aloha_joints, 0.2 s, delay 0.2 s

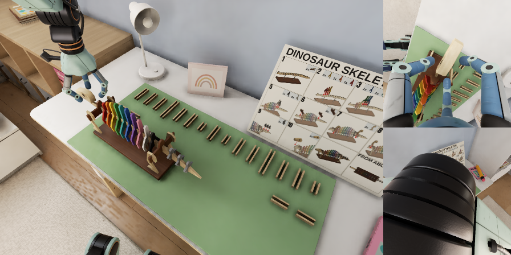R joints -21 31 92 0 48 40, 468 210 141, -5 6 -100, 95 -32 -6, 56, tips 0 -36 146, 32 18 146, -31 18 146. Torso joints 168. Base. Camera 69 -253 600, 60 18 -78, 29 -96 0
[-0.373, 0.549, 1.603, -0.001, 0.834, 0.694, 0.39, 0.000, -0.036, 0.146, 0.032, 0.018, 0.146, -0.031, 0.018, 0.146, 0.168, 0.000, 0.000, 0.000]

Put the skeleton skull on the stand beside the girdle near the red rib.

[-0.388, 0.473, 1.542, -0.004, 0.972, 0.710, 0.39, 0.000, -0.036, 0.146, 0.031, 0.018, 0.146, -0.031, 0.018, 0.146, 0.168, 0.000, 0.000, 0.000]
